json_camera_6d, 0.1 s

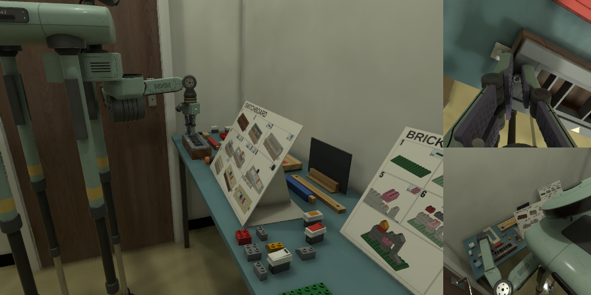R -153 -84 1373, 1 95 32, 70 23 -68, 8. Base. Camera 1184, -1 -95 -32
{"arm": {"position": [-0.153, -0.084, 1.373], "rotation": [0.718, -0.226, 0.658, 0.696, 0.226, -0.682], "gripper": 0.008}, "base": [0.000, 0.000, 0.000]}

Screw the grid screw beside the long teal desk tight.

{"arm": {"position": [-0.153, -0.083, 1.374], "rotation": [0.655, -0.245, 0.715, 0.756, 0.205, -0.622], "gripper": 0.023}, "base": [0.000, 0.000, 0.000]}
